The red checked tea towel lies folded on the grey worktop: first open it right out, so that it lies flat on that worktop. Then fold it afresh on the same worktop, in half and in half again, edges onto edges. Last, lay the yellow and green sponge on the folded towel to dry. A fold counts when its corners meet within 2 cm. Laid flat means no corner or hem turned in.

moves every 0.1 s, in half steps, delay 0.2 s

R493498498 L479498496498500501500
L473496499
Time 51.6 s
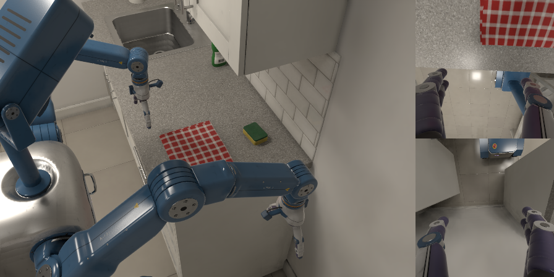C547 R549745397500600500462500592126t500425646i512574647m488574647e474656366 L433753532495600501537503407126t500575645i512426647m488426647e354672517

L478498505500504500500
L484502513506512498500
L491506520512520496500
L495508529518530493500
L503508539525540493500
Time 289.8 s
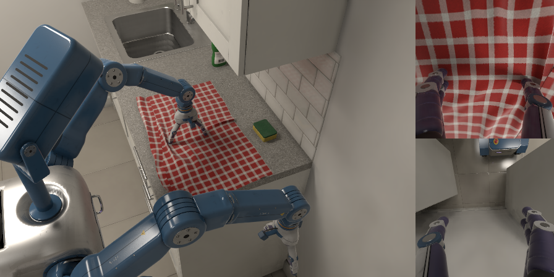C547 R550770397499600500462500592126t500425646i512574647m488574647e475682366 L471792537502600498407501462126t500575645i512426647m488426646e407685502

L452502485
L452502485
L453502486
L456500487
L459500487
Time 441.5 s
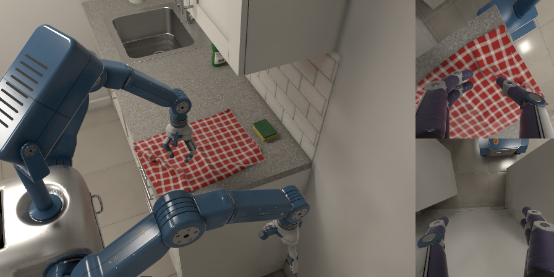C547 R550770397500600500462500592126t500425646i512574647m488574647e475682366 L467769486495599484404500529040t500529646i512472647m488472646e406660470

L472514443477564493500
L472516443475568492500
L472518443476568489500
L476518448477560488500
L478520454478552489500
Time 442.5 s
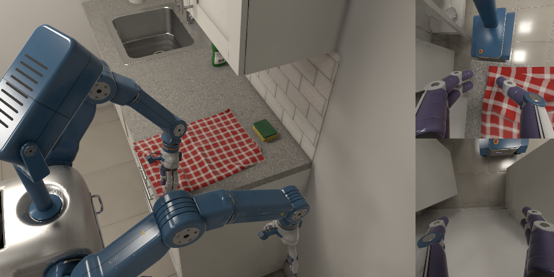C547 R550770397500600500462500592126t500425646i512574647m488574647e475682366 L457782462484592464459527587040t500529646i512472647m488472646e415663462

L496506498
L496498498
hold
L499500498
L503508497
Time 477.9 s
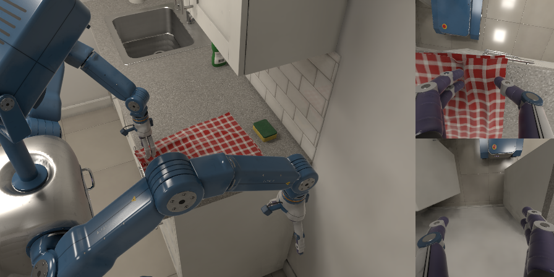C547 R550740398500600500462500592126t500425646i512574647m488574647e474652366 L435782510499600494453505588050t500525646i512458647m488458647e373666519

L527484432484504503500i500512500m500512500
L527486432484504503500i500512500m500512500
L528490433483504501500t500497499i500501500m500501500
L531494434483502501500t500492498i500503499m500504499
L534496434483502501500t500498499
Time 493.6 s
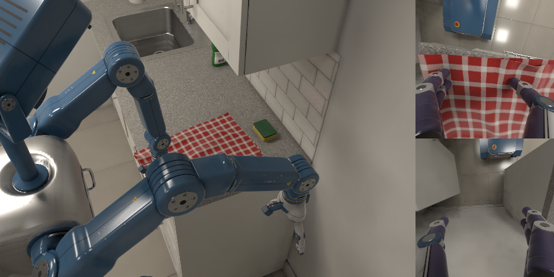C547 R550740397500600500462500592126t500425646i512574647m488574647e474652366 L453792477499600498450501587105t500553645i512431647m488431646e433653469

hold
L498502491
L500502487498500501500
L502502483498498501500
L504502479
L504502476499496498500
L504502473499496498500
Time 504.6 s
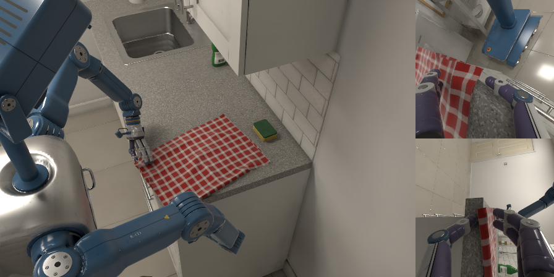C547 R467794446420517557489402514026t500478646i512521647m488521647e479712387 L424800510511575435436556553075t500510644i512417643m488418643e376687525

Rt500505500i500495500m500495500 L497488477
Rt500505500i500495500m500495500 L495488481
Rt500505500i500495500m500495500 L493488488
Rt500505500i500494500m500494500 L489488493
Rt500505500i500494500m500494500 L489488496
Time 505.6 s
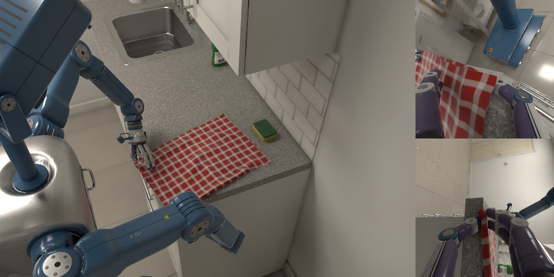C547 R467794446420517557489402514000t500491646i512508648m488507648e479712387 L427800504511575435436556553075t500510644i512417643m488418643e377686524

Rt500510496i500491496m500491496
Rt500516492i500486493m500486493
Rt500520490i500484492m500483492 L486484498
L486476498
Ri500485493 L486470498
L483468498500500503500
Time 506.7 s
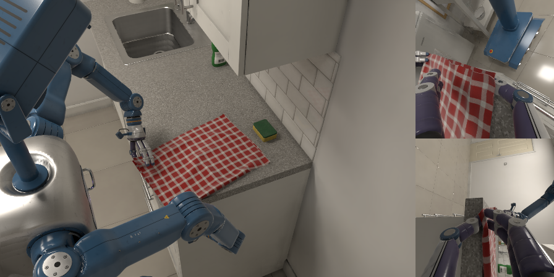C547 R467794446420517557489402514000t500492646i512506647m488507648e479712387 L427793503510575434436555553075t500510644i512417643m488418643e369685524

L487474497
L486480499
hold
hold
hold
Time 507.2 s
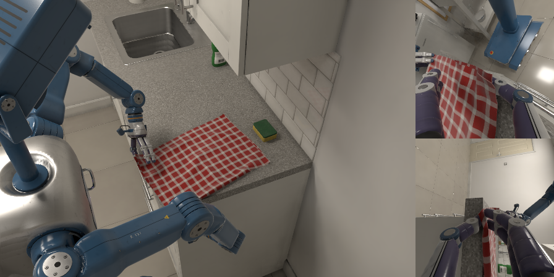C547 R467794446420517557489402514000t500492646i512506647m488507648e479712387 L427790503509574434435555553075t500510644i512417643m488418643e367684524

hold
Li500503501m500505502
Li500504502m500507503
Li500512505m500512505
Li500512505m500512505
Li500512505m500512504
Li500512504m500512504
Lt500501500i500512503m500513503
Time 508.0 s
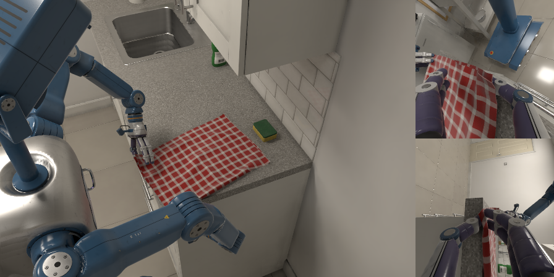C547 R467794446420517557489402514000t500492646i512506647m488507648e479712387 L427790503509574434435555553062t500510644i512430648m488431649e368684524

Lt500502501i500513503m500513503
Lt500503501i500513502m500513502
Lt500502501i500513502m500513502
Li500513501m500513501
Li500513501m500513501
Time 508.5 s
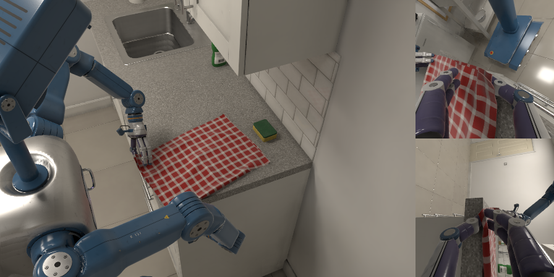C547 R467794446420517557489402514000t500492646i512506647m488507648e479712387 L427790503509574434435555553046t500512645i512448653m488450653e368684524

Li500513500m500513500
Li500513500m500513500
Li500513499m500513499
Li500513499m500512499
Li500512498m500512498
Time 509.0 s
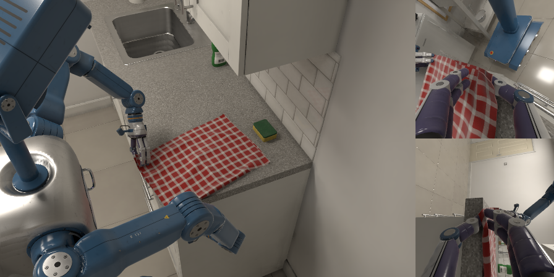C547 R467794446420517557489402514000t500492646i512506647m488507648e479712387 L427790503509574434435555553028t500513645i512467653m488468653e368684524

Li500512498m500512498
Li500512497m500512497
Li500512497m500512497
Li500512496m500512496
Li500512496m500510496
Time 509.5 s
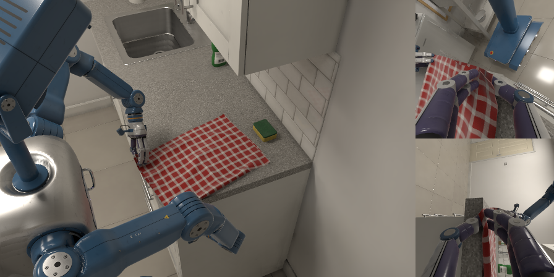C547 R467794446420517557489402514000t500492646i512506647m488507648e479712387 L427790503509574434435555553010t500512645i512484650m488486650e368684524

Li500510496m500508496
Li500507496m500506497
Li500505497m500505497
Li500504497m500505497
Li500504497m500504497
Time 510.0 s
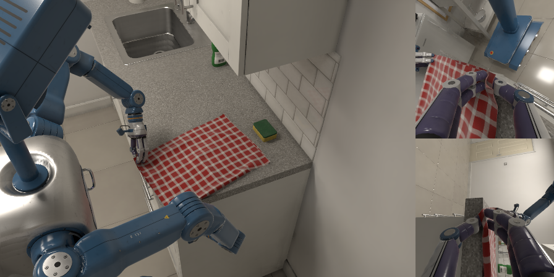C547 R467794446420517557489402514000t500492646i512506647m488507648e479712387 L427790503509574434435555553000t500513646i512497644m488496645e368684524

Li500504497m500504497
Li500504497m500504497
Li500504497m500504497
Li500504497m500504497
Li500504497m500504497
Li500504497m500504497
Li500504497m500504497
Li500504497m500504497
Li500504496m500504496
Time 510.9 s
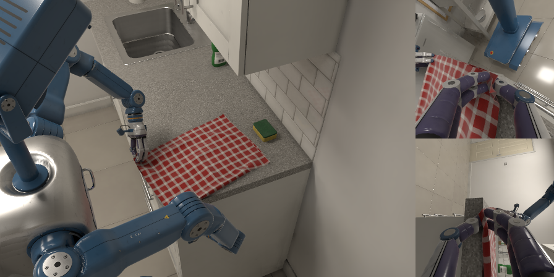C547 R467794446420517557489402514000t500492646i512506647m488507648e479712387 L427790503509574434435555553000t500515646i512502640m488501640e368684524

R495494497498500501500 L483488498498502501500t500498499i500493506m500494506
R495490497497500505500 L483486498497504497500i500492507m500493507
R494484499492502509500 L483484501495506494500
R492478499489504514500 L483480504494510492500i500499503m500500502
R490474500485504517500 L482478507491512492500i500503501m500504500
R490472500485504520500 L485476507488510492500i500504500m500505500
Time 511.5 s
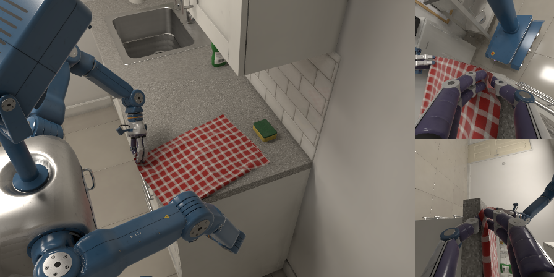C547 R466792446419516557495402519000t500492646i512506647m488506648e479710388 L427788504508572431440559554002t500513645i512495646m488495647e368684524

R493472501485502520500 L485476507487508493500t500499499i500501499m500501499
R490472500485502520500 L483476508488508494500t500492497i500505497m500506497
R490472500484502518500t500518491 L485476510486506496500t500485494i500509495m500510494
R488472502484504518500 L486476511486504498500t500483493i500511495m500512494
R490472503485504520500 L489476514484502500500i500511495m500512494
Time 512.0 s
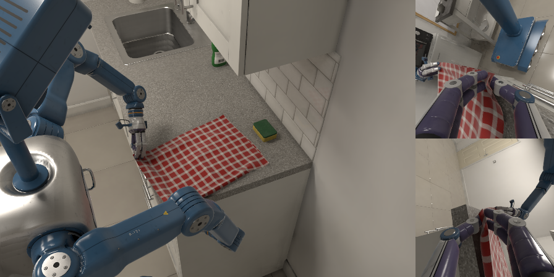C547 R465786447419510557512406533000t500492646i512505647m488506648e478707389 L426784506507563423448568551000t500512645i512498646m488497646e373683524

R488474504485504520500 L490474516483502504500
R488474507485504520500 L491474518483500508500
R486472508485506520500 L495472519482498512500
R486472511485508520500 L496472521481496515500
R484474513487508518500 L498472523478498518500
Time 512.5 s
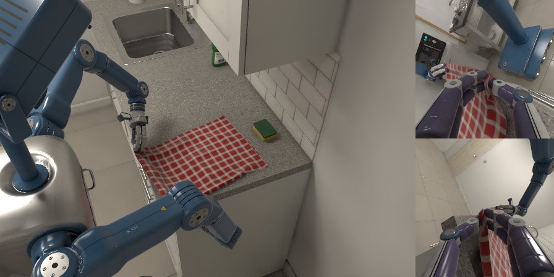C547 R463780449420505560528415545000t500492646i512505647m488506648e477703391 L427779510504551414446573541000t500510645i512497646m488497646e383685523

R484476513487508518500 L498472522479498519500
R485480510490508516500 L497478518484498518500
R488484507493506511500 L494482512490498513500
L494488505496498508500
L493492501498498504500
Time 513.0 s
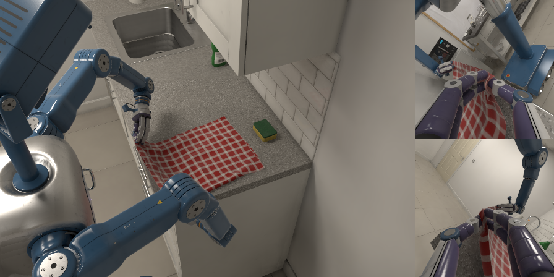C547 R461775452424500565543426551000t500492646i512505647m488506648e475699393 L428774515499538407435571529000t500510645i512498646m488497646e394691522

R495496497
hold
hold
hold
R496494498500500503500 L492490499497494503500
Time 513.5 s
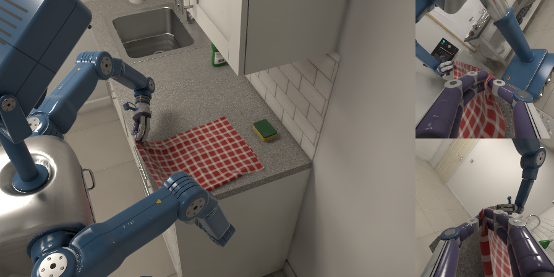C547 R461775452424500565543426551000t500492646i512505647m488506648e475699393 L428774516499536407434570528000t500510645i512498646m488498646e395692522

R495488497499502506500 L492486499494490505500
R495482497496502508500 L492482499489484506500
R496478495496504511500 L493478498485480510500
R497474497494504512500 L494474499483478511500
R499472496493504513500 L496472498482478512500
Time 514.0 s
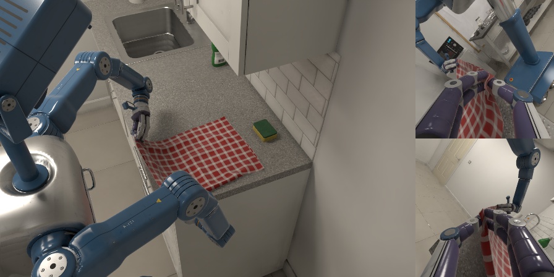C547 R461772452425498566548429552000t500492646i512505647m488506648e475697393 L428771516507529405429569516000t500510645i512498646m488498646e392693522

R499470496494504515500 L496468498482480512500
R499470496494506515500 L496468498483482514500
R500468497494506515500 L497466500483482514500
R499468496493504516500 L499466498483482514500
R500466497494504518500 L500462500484484515500
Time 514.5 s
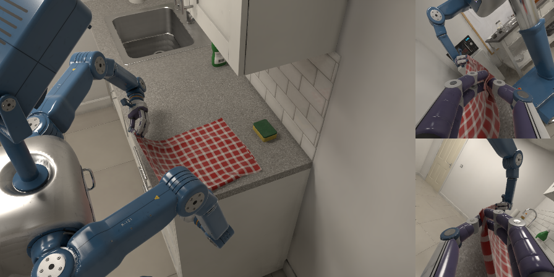C547 R462765451429493570559439554000t500492646i512505647m488506648e475693393 L429764516520516403421562494000t500510645i512498646m488498646e388694524

R500462497494504518500 L502460499484486515500
R505456496494506518500 L503454497483488517500
R506452495494506521500 L503450497479488519500
R509452498494506521500 L504448499481490521500
R510456500494504521500 L506452501484490521500
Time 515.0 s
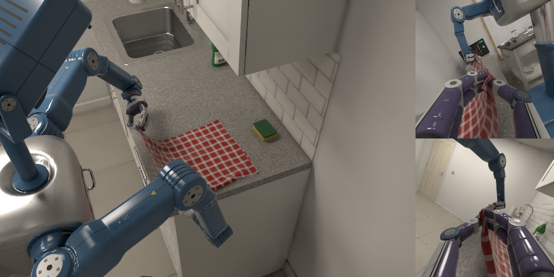C547 R464755451434486574570453554000t500492646i512505647m488506648e474686393 L432755516530504405415548476000t500510645i512498646m488498646e382691524

R515466506491506520500 L510460502485490523500
R519476511488506520500 L513472507489488524500
R525482516487508518500 L521480514489488524500
R529486520488508517500 L529484520489486524500
R532492523488510517500 L530488522490486523500
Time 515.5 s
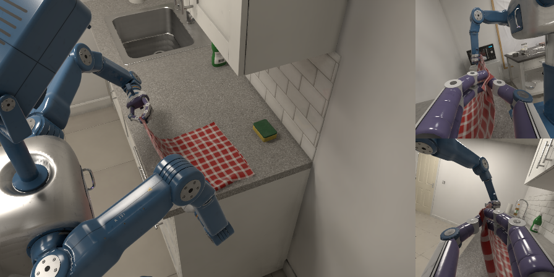C547 R469748453441482579580472553000t500492646i512505647m488506648e473681393 L437747518538499407411527463000t500510645i512498646m488498646e379688525

R533494525487510518500 L532492523490486523500
R533496525489510519500 L529494523489486522500
R532498523489510519500 L528496521489484522500
R526500520491508515500 L522496518491486518500
R517500515493506511500 L514496514494488512500
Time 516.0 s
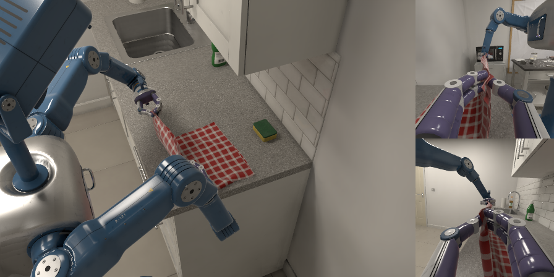C547 R479747460450482585587490549000t500493646i512505647m488506648e474683392 L447747525548499412412505452000t500510645i512498646m488498646e385690524

R508498509 L505496506496492508500
L497494500
R494496499500502500500
hold
hold
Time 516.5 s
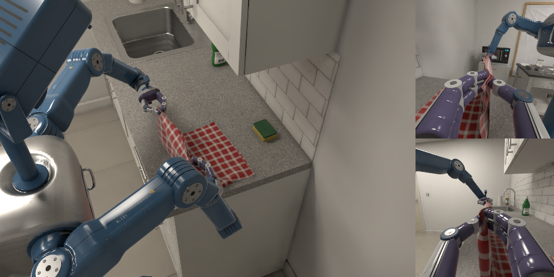C547 R482747462454482587589496546000t500493646i512505647m488506648e474683392 L450747527552499415415498448000t500510645i512498646m488498646e387691524

hold
hold
R493498498
R490498498
hold
hold
